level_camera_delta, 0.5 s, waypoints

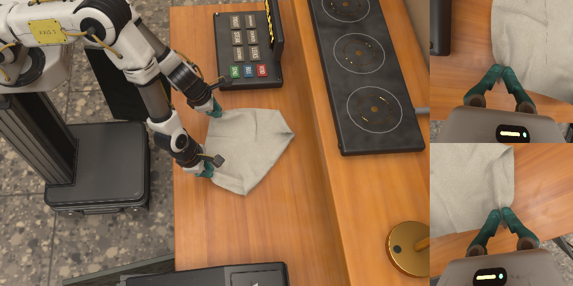R -21 1066 449, 44 90 -6, -14 0 -99, 2. L 3 1066 637, 46 89 -1, -2 0 -100, 2. Camera 2013, 0 89 45, 100 0 0

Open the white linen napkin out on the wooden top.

R579330510498485460503 L552329529495516462502
